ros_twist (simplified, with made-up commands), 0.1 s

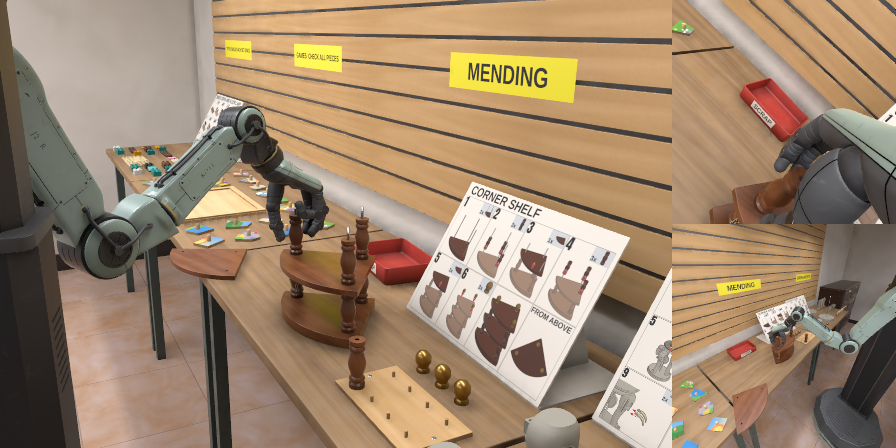R 440 -476 173, -1 0 -100, 42 -91 0, 49, tips 19 22 149, 31 90 150, 8 91 150, -13 48 79. Base. Camera -853 -311 576, 94 -18 -29, -19 -98 0

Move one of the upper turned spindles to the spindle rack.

twist: {linear: {x: 0.000, y: 0.000, z: 0.000}, angular: {x: 0.00, y: 0.00, z: 0.00}}
gripper: {position: 0.049}
thumb: {thumb_x: 0.000, thumb_y: 0.000, thumb_z: 0.000}
index: {index_x: 0.000, index_y: 0.000, index_z: 0.000}
middle: {middle_x: 0.000, middle_y: 0.000, middle_z: 0.000}
ring: {ring_x: 0.000, ring_y: 0.000, ring_z: 0.000}
cmd_vel: {linear: {x: 0.000, y: 0.000}, angular: {z: 0.00}}
